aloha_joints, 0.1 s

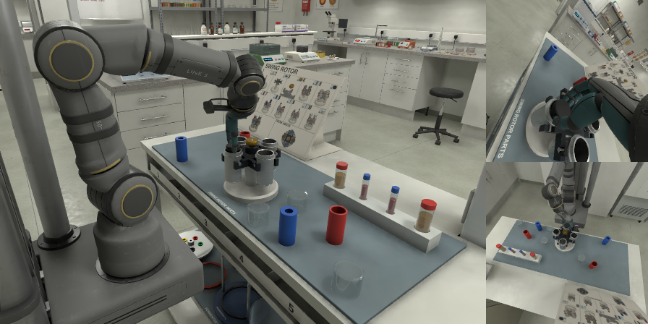R joints -13 -19 -18 125 32 63 -82, 351 62 156, 0 0 -100, 43 90 0, 31, tips 13 17 104, 18 61 106, 4 60 105. Torso joints 501. Base. Camera -66 -589 462, 51 75 -42, 83 -56 1
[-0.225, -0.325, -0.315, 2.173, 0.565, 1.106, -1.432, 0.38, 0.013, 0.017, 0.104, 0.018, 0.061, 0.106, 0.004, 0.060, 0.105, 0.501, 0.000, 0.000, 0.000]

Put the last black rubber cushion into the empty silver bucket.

[-0.225, -0.325, -0.315, 2.173, 0.565, 1.106, -1.432, 0.37, 0.013, 0.017, 0.105, 0.018, 0.060, 0.106, 0.004, 0.059, 0.105, 0.501, 0.000, 0.000, 0.000]
